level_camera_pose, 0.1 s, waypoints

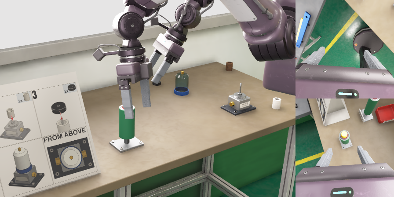R 25 530 1400, -50 84 -18, -34 0 94, 70. L -12 516 1122, 14 97 -21, 35 15 92, 110. Camera 762, 1 40 92, 100 -2 0
R506633600450584482466500594070 L497629531514597479535515592110

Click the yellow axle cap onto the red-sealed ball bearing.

R508632601450585482467500594070 L497629530
